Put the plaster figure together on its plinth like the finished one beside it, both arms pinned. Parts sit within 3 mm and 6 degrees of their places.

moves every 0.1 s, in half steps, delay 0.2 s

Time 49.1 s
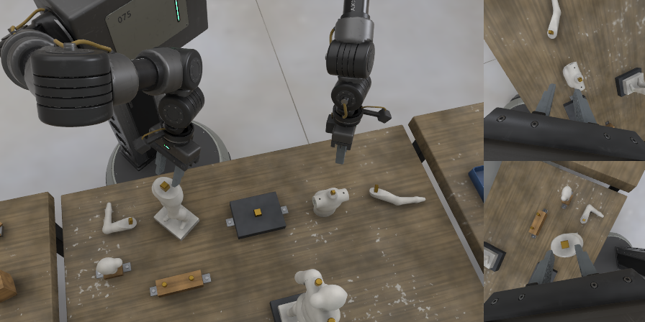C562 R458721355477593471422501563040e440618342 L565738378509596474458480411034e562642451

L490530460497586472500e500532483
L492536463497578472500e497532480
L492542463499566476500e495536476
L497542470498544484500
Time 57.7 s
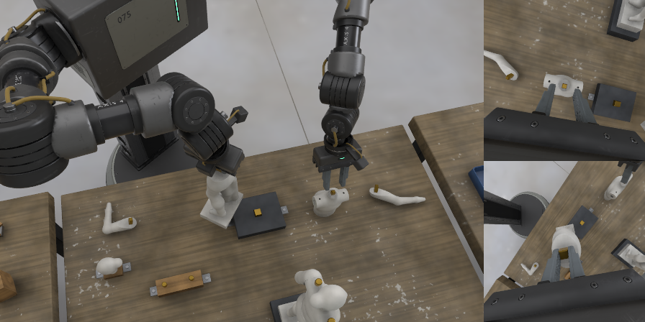C562 R490707356510598518586500450016e424627325 L563752364510593464403500474034e561655442

R564508502499570498500e550514520
R560514503500568500500e550518520
R554524502500558500500e550522520
R547534502502544499500e545528516
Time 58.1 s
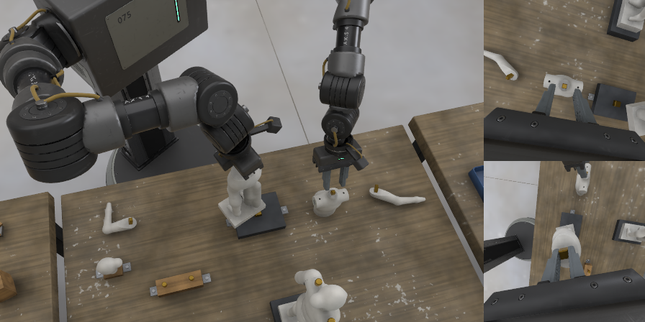C562 R504709356517598511553500415016e433630328 L563752364509593464403500474034e560655442

R530536500502526499500e530526507
R512532499e517520502
R500518500
hold
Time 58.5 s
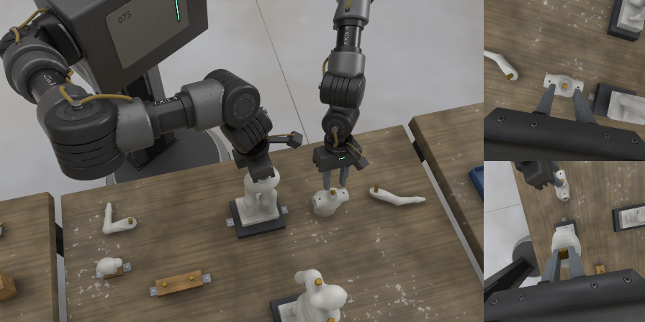C562 R513714356520598506526500403016e442635331 L563752364509593464403500474034e561655442

hold
hold
hold
hold
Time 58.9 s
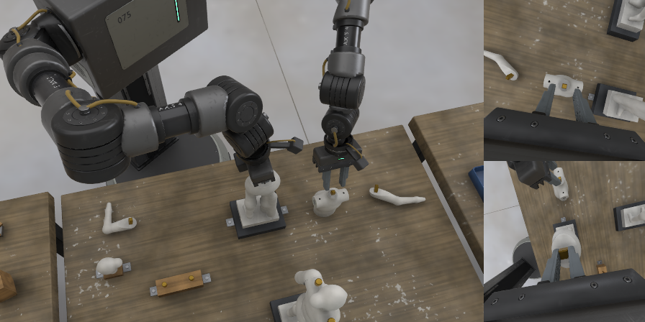C562 R513719356520598505523501403016e443636331 L563752364509593464403500475034e561655442

hold
R497492502
hold
hold
hold
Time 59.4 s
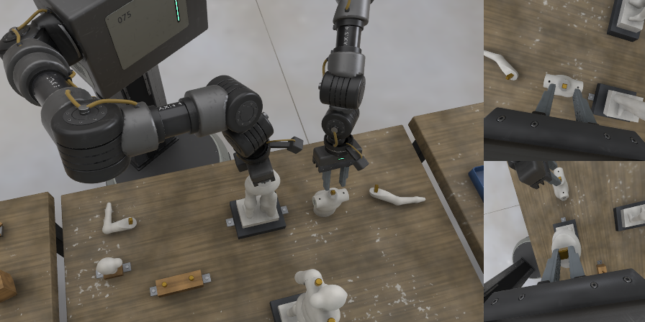C562 R513718356520598505523501403016e443636331 L563752364509593464403500475034e561655442

hold
R500496500499502498500
R501496502
R501500502
R500504503499500498500
R498508501
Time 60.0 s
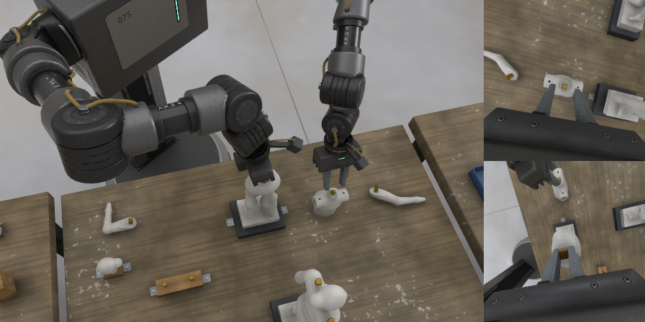C562 R513718356520598505523500403016e443636331 L563752364509593464403500475034e561655442

R498508501
R497508500
R497512500
R500494500
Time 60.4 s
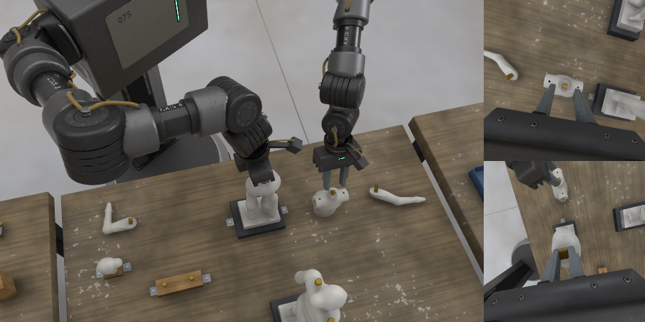C562 R514720356521598504523499403016e443637331 L563752364509593464403500475034e561655442

R500496500
hold
hold
hold
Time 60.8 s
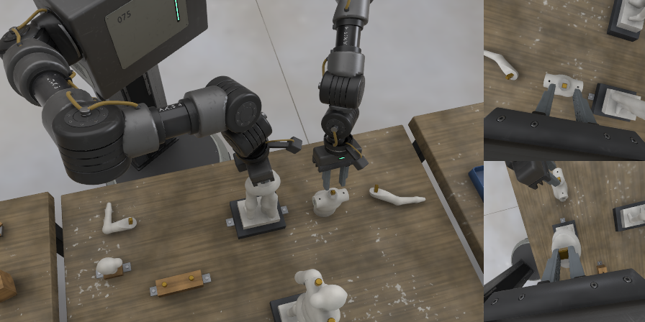C562 R513720356521598504523499403016e443637331 L563752364510593464403500474034e561655442

hold
R498494501
R498492501
R498490501
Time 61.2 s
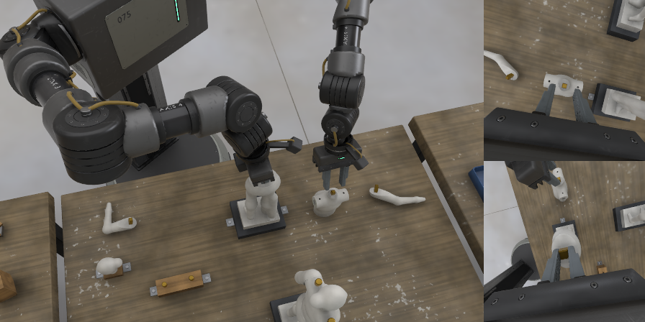C562 R513720356521598504523499403016e443637331 L563752364510593464403500475034e560655442

R498488501
R498488501
R498490501
hold
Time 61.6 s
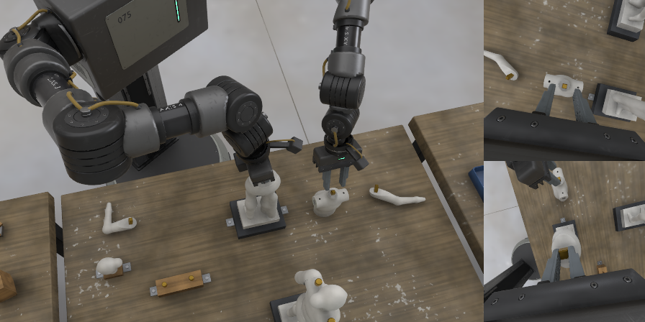C562 R513720356521598504523500403016e443637331 L563752364509593464403500475034e561655442

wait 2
R500494503
R500496503500498500500
R500498503
R500500503
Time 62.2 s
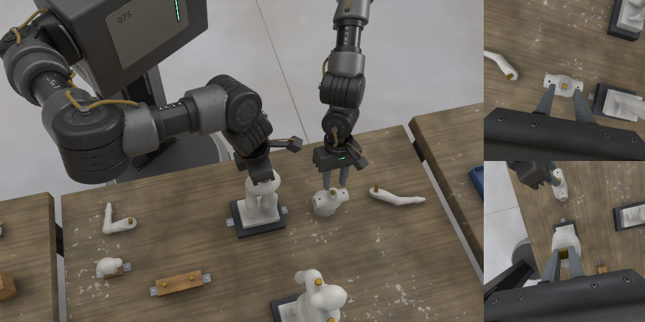C562 R513719356521598504523499403016e443637331 L563752364509593464403500475034e561655442

R498504501
R498506501
R497508500
R498508501
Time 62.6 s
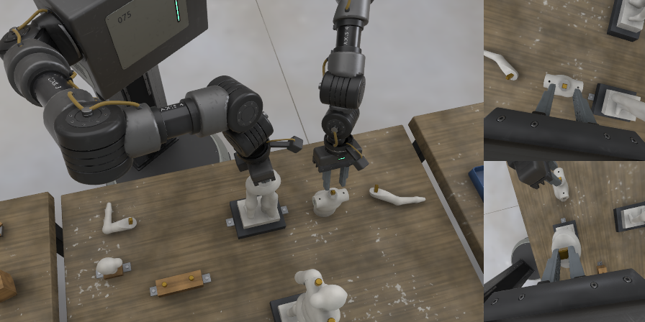C562 R514720356521598504523499403016e444637331 L563752364509593464403500475034e561655442

R498508501
R498506501
R498504501
hold
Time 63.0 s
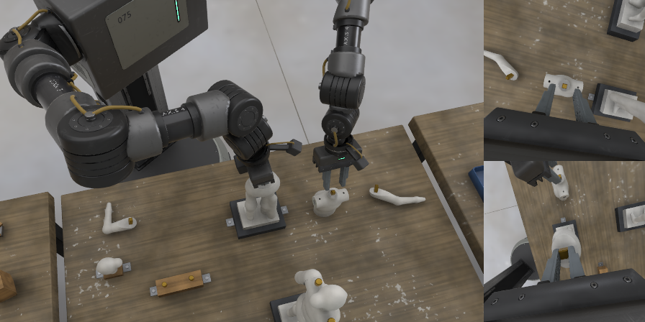C562 R514723356521598505523500403016e444639331 L563752364509593464403500475034e561655442

R498502501
hold
hold
R500496500
hold
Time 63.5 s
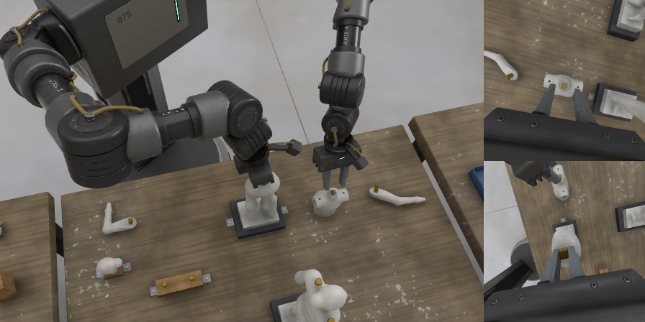C562 R513723356521598504523499403016e444640330 L563752364510593464403500475034e561655442

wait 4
R498500501500500500520 L500512497e503516500
L501526494500500500493e505538496
L501532492
L504526492499500498486
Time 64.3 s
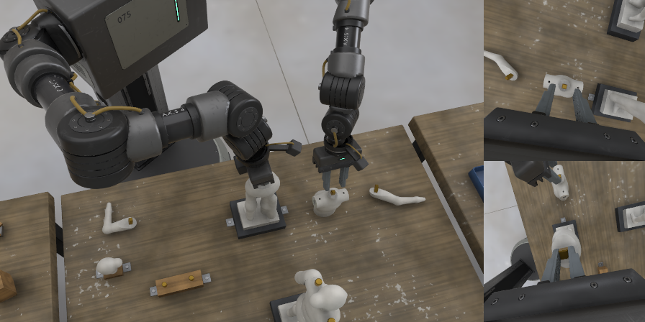C562 R513723356521598505523500403016e444640330 L563752364510593464403500475034e561656442

L501518494
L500510497500500500480
hold
hold
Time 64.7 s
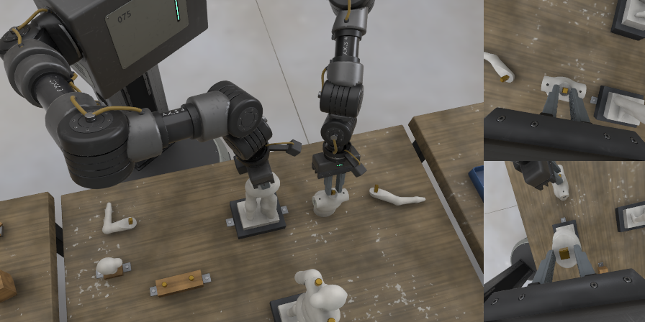C562 R513723356521598505523500403036e444640330 L563758362510593464403500475020e561662441

hold
R500496500 L500498500
R496480501 L500480500
R492460499 L498458504
R486450498 L496420515
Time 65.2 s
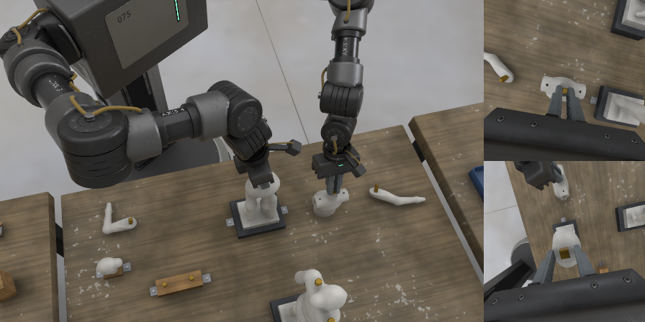C562 R513723356521598505523500403036e444640330 L563758362510593464403500475010e561662441

R482452499500500500503 L492394533
R468480497 L483372540
R452514496 L472368539
R427552493498500501496 L459364528e488404541
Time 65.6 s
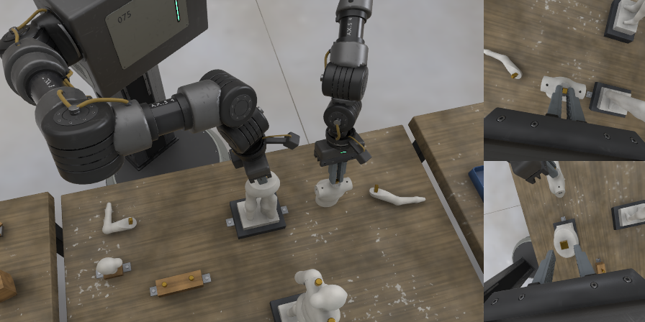C562 R511714356521598505523500403036e441635330 L562743366510593464403500475010e562653445

R408574491498500504500 L447368520500502500500e478406531
R394586492496498511500 L436372511e467410520
R385590494492498519500 L430374503e460416510
R384588495489496526500 L421382492e452422496
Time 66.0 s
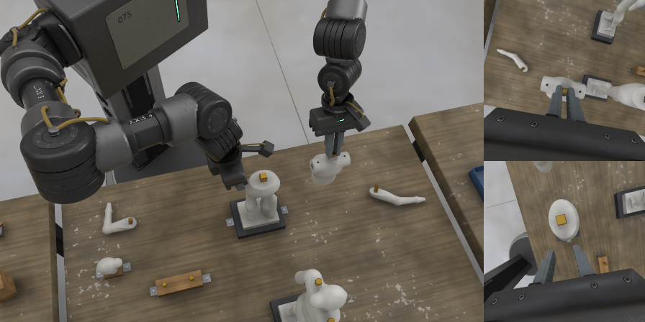C562 R499722355520598504523499403034e433639324 L556721371509593464403500475010e561636453

R381586495489496528500 L413390481e445430484
R380584493487496530500 L406400468499502498500e436436471
R376582491487496530500 L400410457e428442461
R374578492488496531500 L397424450e423452451
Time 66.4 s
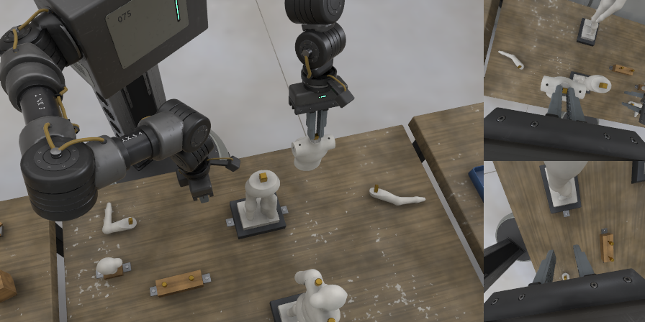C562 R474742354503600497526496404034e430646320 L539697370509593464403500475010e552620453

R374574492490498530500e516536501 L399442446e422464446
R374572495490498527500e521532504 L414468449e434482449
R378568497491498524500 L436494461e452498456
R386566498495498516500 L463518478e478510471
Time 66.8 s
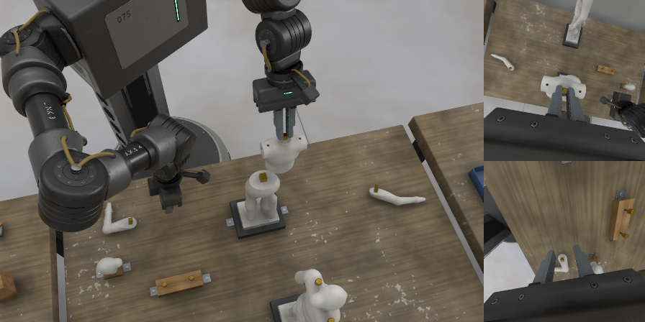C562 R453755352486599491529495404034e432655318 L522684362509593464403501476010e538611445

R406562498 L484528489e497514482
R434554495498500501500 L498522497e504510492
R462544496 Le503504498
R483524498
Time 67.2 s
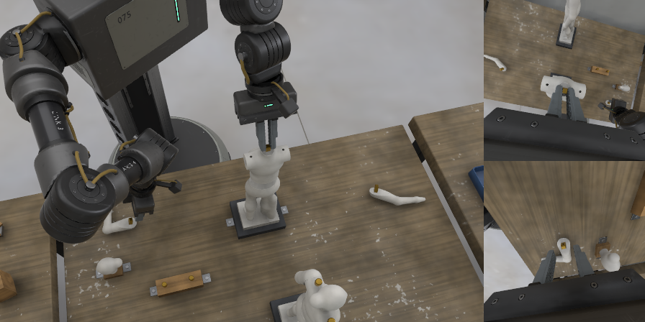C562 R429770352475596487530495405034e431665317 L513687356509593464403501476010e532612438

hold
hold
hold
R500500500
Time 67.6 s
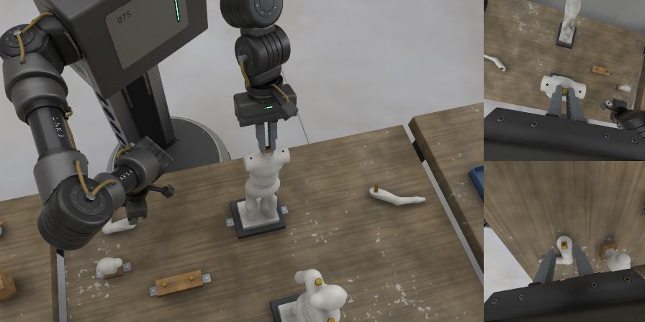C562 R426774351475596486530494405034e428671315 L513688356509593464403501476010e532613437

hold
hold
R501500502
hold
hold
R500500500
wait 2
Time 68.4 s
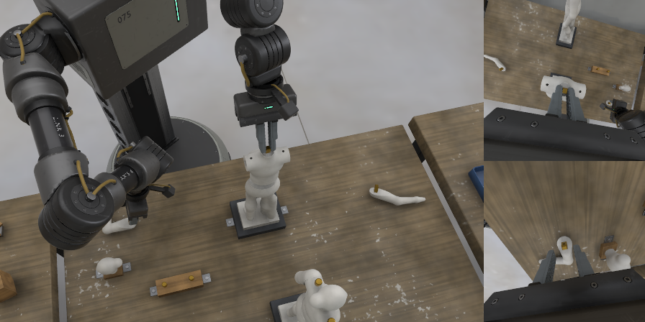C562 R426774351475596486530494405034e428671315 L513688356509593464403501476010e532613437

L498498501
L497498502
L497500502
L497502502
L500506503
L500510503
L501510502
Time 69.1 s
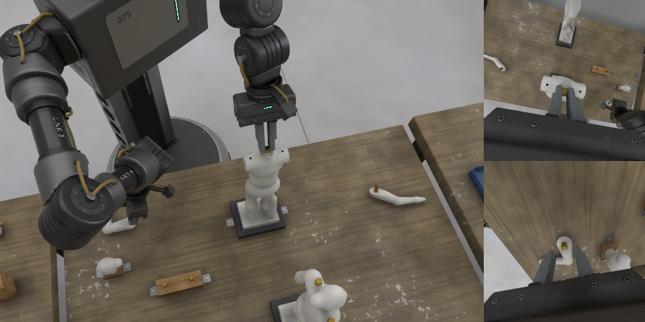C562 R426774351475596486530494405034e428671315 L513688356510593464403501476010e532613437

L498510501
L498510501
L498510501498502501500
L500510500
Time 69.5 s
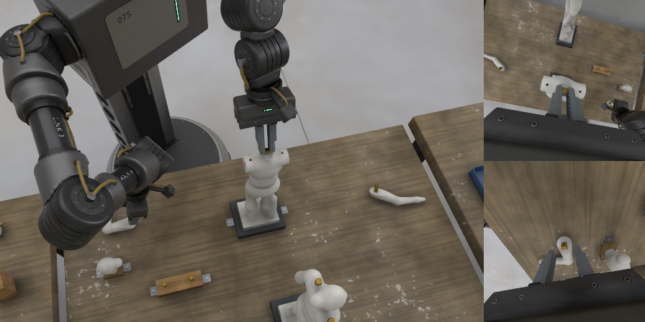C562 R426774351475596486530494405034e428671315 L513690356509593464403501476010e533614437

L500510500
L498510501
L498508501
L498504501
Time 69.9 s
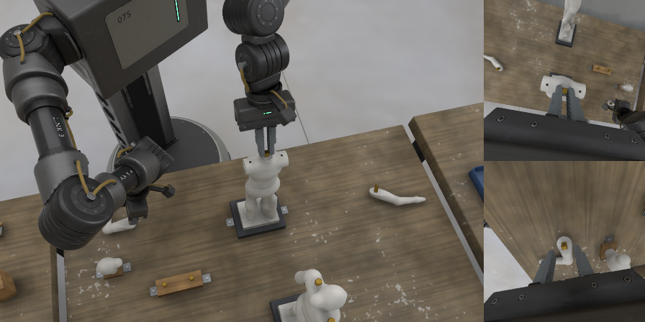C562 R426774351475596486530494405034e428671315 L513693356509593463403500477010e534616436

hold
hold
L500498500
L500498500500500500500
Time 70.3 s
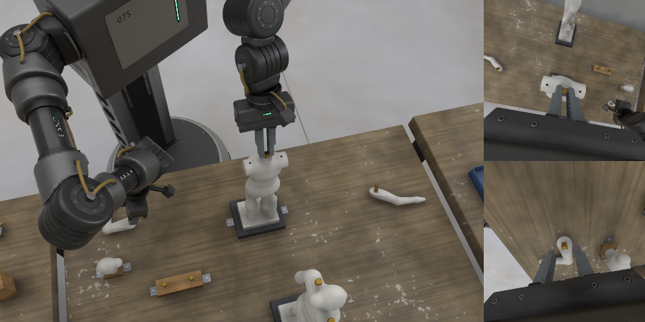C562 R426774351475596486530494405034e428671315 L513694357509592463403500477010e534616436

hold
hold
hold
hold
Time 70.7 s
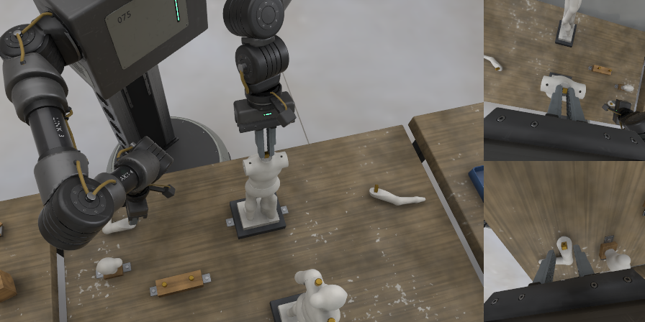C562 R426774351475596486530494405034e428672315 L513694356509593463403500477010e534616436

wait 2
R492518496501500502500 L498498501500500500520
R485536494500500503493 L500500500
R482544493
R489536496500500500486 L500500500
R493524498
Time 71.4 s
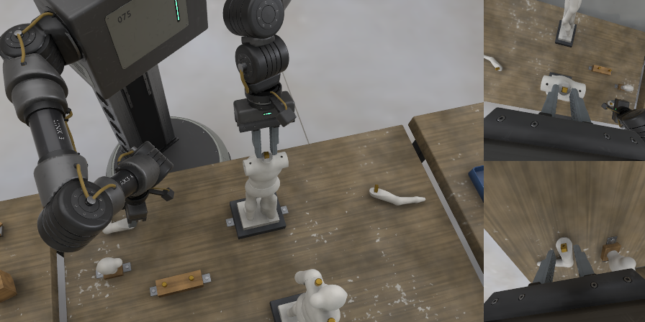C562 R424778350474595486530494405034e427674315 L513694356509592463403500477029e534616436

R497514500500500500480
hold
hold
hold
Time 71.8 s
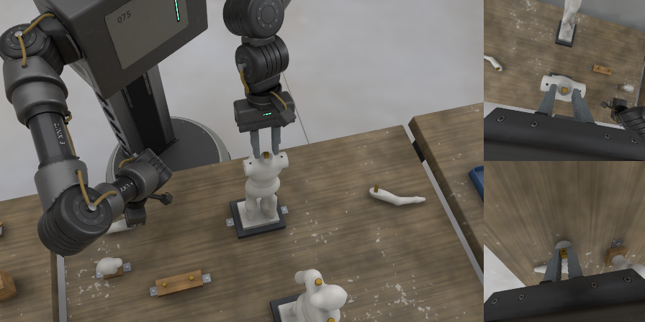C562 R423783350474595486530495405012e425679315 L513694356509592463403500477030e534616436

R500498500 L500498500
R500482500 L498484507
R508460501503500498500 L495468514
R533440508515498494500 L498456524500502500500
R562432516530496487500 L505454534500506503530
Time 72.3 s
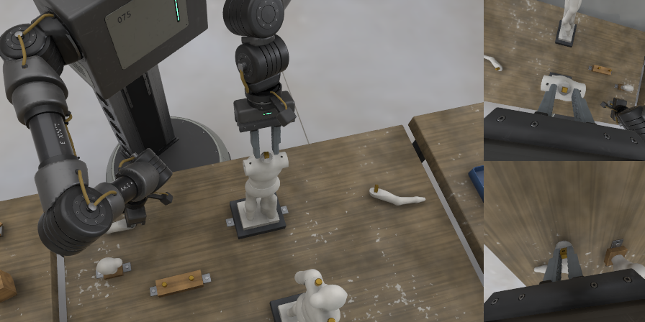C562 R423783350474595486530495405012e425679314 L513694357509593463403500477030e534616437

R582438523546494478500e403456471 L521472544497518510500
R593446527557494469500e380486470 L535494554493534518500
R597454529561494461500e381502475 L545520559489550526500
R601454534559494455500 L546536561483562530500
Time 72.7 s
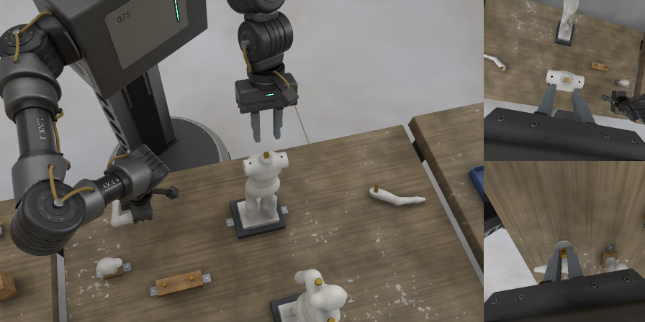C562 R433770352482598502533508406012e415668311 L514685363505592462402498482038e538612444

R602452536554494449500 L545548559477566532500
R602452539551498444500 L541554557472566533500
R599452538547500440500 L534560552467564532500
R597454539541504439500 L529564546464560532500e559608575
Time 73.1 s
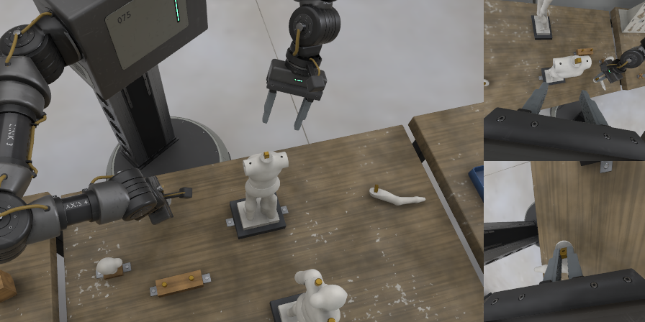C562 R452761358508592539543532416012e396670308 L522691374474586457404480520060e560626464

R597452539536508435500 L526568545458558531500
R598452541532512433500 L524568545456556531500
R595454543528518431500e478582514 L521572544451552534500
R594454545524522432500e492590519 L516574541448546534500
